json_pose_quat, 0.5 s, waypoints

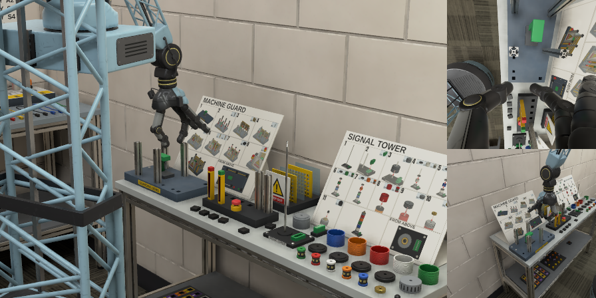R 719 187 194, 8 -4 -100, 93 -36 9, 33, tips 0 -29 176, 30 119 162, 0 27 178, -30 119 162. Camera -1179 -1018 802, 85 45 -28, 47 -88 0
{"arm": {"position": [0.719, 0.187, 0.194], "rotation": [0.037, 0.824, 0.565, 0.023], "gripper": 0.033, "thumb": [0.000, -0.029, 0.176], "index": [0.030, 0.119, 0.162], "middle": [0.000, 0.027, 0.178], "ring": [-0.030, 0.119, 0.162]}}

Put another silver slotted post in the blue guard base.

{"arm": {"position": [0.694, -0.009, 0.193], "rotation": [0.035, 0.824, 0.565, 0.022], "index": [0.030, 0.124, 0.157], "middle": [0.000, 0.027, 0.179], "ring": [-0.030, 0.124, 0.157]}}
